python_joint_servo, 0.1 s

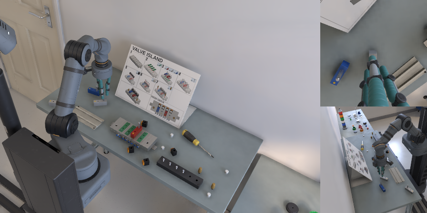R joints -67 50 34 90 -18 65 2, 503 267 934, 0 0 -100, -4 -100 0, 24. Torso joints 736. Base. Camera -434 -607 2087, 63 35 -69, 55 -83 7
arm.servo_j([-1.176, 0.870, 0.596, 1.575, -0.305, 1.143, 0.034])
arm.gripper.move(0.024)
torso.move(0.736)
base.move(0.000, 0.000, 0.000)

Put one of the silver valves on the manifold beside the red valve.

arm.servo_j([-1.188, 0.885, 0.622, 1.594, -0.286, 1.084, 0.050])
